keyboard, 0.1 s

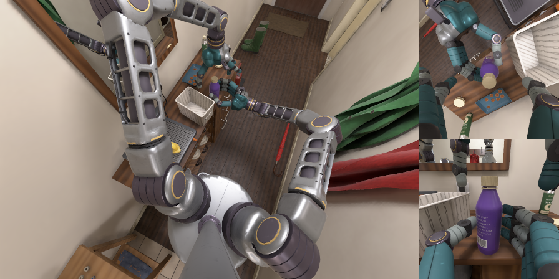R 39 932 749, -90 0 43, 43 0 90, 59, tips 0 -46 232, 37 43 234, 0 42 234, -37 41 234. L 30 816 757, 0 100 0, -87 0 -49, 185, tips 0 108 232, 37 -158 212, 0 -105 235, -37 -164 207. Camera 1020, 0 92 39, 100 0 0

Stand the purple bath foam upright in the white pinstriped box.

R> x15 L> q3 x15 thumb 0 -2 1 middle 0 5 1
